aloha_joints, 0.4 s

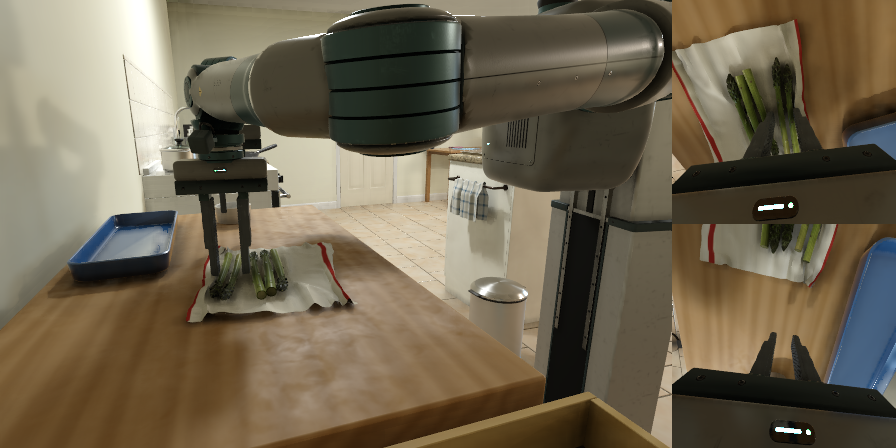R joints 88 24 -85 85 -92 95 -40, 670 -105 71, 0 -1 -100, 98 19 0, 28. L joints 82 29 -83 93 83 -93 -25, 644 137 23, 0 0 -100, 100 4 0, 35. Torso joints 681. Base. Camera 539 742 235, -10 -96 -24, -99 11 -2
[1.434, 0.513, -1.445, 1.619, 1.452, -1.628, -0.432, 0.27, 1.544, 0.414, -1.482, 1.487, -1.610, 1.651, -0.694, 0.22, 0.681, 0.000, 0.000, 0.000]

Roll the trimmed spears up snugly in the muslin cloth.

[1.430, 0.510, -1.451, 1.615, 1.447, -1.628, -0.432, 0.25, 1.544, 0.414, -1.482, 1.488, -1.609, 1.651, -0.694, 0.22, 0.680, 0.000, 0.000, 0.000]
